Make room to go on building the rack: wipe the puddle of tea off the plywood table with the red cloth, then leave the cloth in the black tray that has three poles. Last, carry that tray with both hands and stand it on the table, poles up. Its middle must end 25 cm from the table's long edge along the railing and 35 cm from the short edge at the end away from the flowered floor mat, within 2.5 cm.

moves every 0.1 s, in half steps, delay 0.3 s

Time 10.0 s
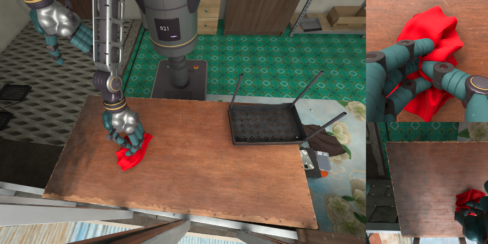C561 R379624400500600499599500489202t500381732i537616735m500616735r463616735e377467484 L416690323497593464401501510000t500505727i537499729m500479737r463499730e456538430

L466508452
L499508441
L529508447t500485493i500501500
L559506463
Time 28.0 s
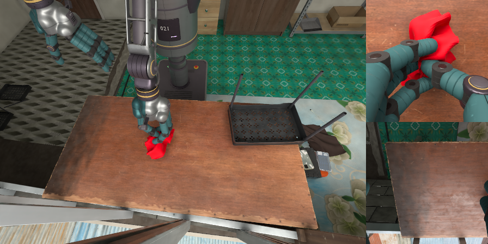C561 R379623400500600499599500489202t500381732i537616735m500616735r463616735e377467484 L461674333497597477400499509000t500504729i537505730m500478739r463505729e488512424

L584442502514496498500e524454521
L568454500512496497500
L548470500508496499500m500529489
L524490499506498499500
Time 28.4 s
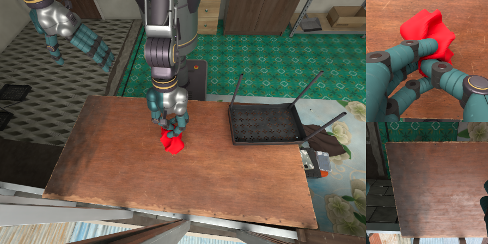C561 R379624400500600499599500489202t500381732i537616735m500616735r463616735e377467484 L479660335498599485400499505000t500504729i537505729m500478739r463505729e502502426

R500504496 L506500497
hold
Lt500487493i500498501m500526490r500498501
Lt500491496i500496502m500524492r500496502
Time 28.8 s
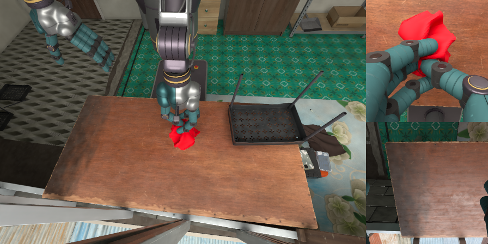C561 R379624400500600499599500490202t500381732i537616735m500616735r463616735e377467483 L486655335498599489400499504000t500503729i537505729m500478739r463505729e506501426

Lt500495498i500494503m500522493r500494503
R504502498
L502504496i500498501
L502504496t500493497
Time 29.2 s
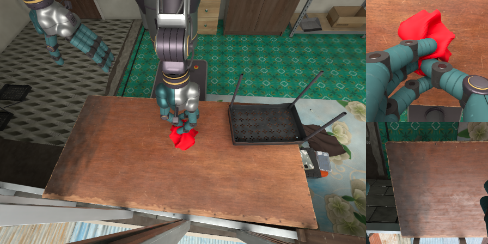C561 R378624400500600499599500489202t500381732i537616735m500616735r463616735e377467484 L486655335499599489400499504000t500504730i537501731m500478740r463502731e506501426

hold
hold
hold
hold
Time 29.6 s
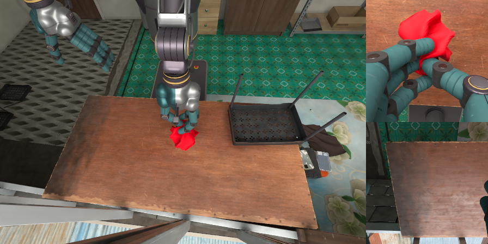C561 R379624400500600499599500489202t500381732i537616735m500616735r463616735e377467484 L486655335499599489400499504000t500505730i537500732m500479740r463499732e506501426

hold
hold
hold
hold
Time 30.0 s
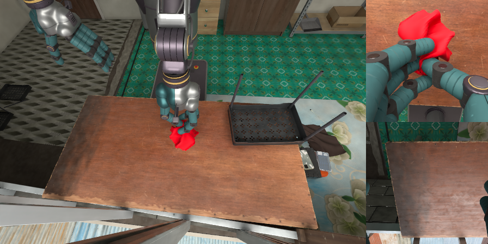C561 R378624400500600499599500489202t500381732i537616735m500616735r463616735e377467484 L486655335499599489400499504000t500505730i537500732m500479740r463499732e506501426

hold
hold
hold
hold
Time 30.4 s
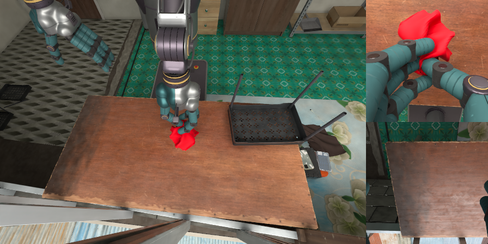C561 R379624400500600499599500489202t500381732i537616735m500616735r463616735e377467484 L486655335499599489400499504000t500505730i537500732m500479740r463499732e506501426

hold
hold
hold
hold
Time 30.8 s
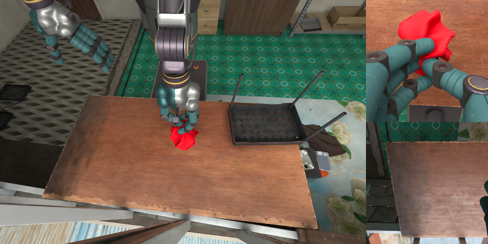C561 R378624400500600499599500489202t500381732i537616735m500616735r463616735e377467484 L486655335499599489400499504000t500505730i537500732m500479740r463499732e506501426

hold
hold
hold
hold
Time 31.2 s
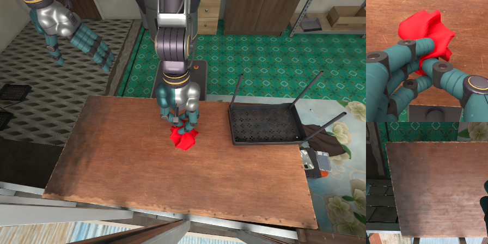C561 R379624400500600499599500489202t500381732i537616735m500616735r463616735e377467484 L486655335499599489400499504000t500505730i537500732m500479740r463499732e506501426

hold
hold
hold
hold
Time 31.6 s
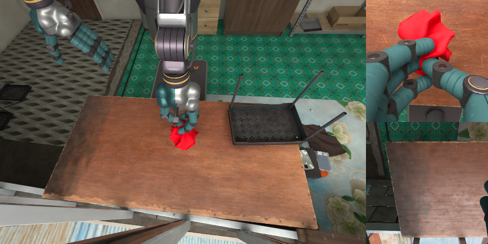C561 R378624400500600499599500489202t500381732i537616735m500616735r463616735e377467484 L486655335499599489400499504000t500505730i537500732m500479740r463499732e506501426

hold
hold
hold
hold
